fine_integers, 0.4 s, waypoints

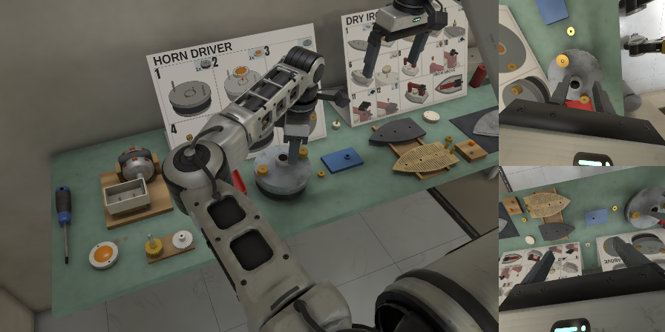R 506 -228 271, 0 0 -100, 0 100 0, 110. L 490 4 127, 0 -1 -100, -84 55 0, 42. Base. Camera 37 322 677, 61 -28 -74, -43 -90 -1
50602,-22845,27092,3,31411,-12,11000,49032,379,12710,14921,-27568,41,4224,0,0,0

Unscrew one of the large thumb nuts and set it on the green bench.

50599,-22865,27081,2,31413,1,11000,51484,-3648,12098,17370,-26161,14,4224,-9,-1,-1
